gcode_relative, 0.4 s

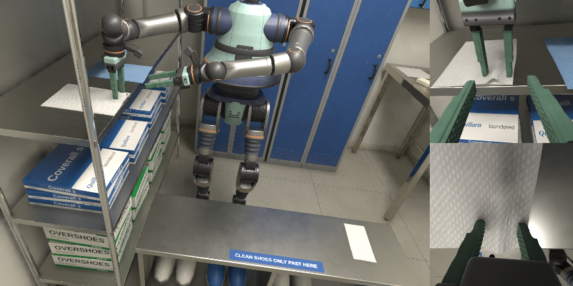R 471 -427 1064, 1 0 -100, -100 8 -1, 40. L 450 -317 1113, 9 -96 -25, -100 -9 0, 64. Camera 1379 -42 1541, -82 -2 -58, -10 99 9

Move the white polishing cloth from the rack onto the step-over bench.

T1 G91 G1 X-7.4 Y0.5 Z0.0 A0.0 B-0.6 C0.0 S26.5
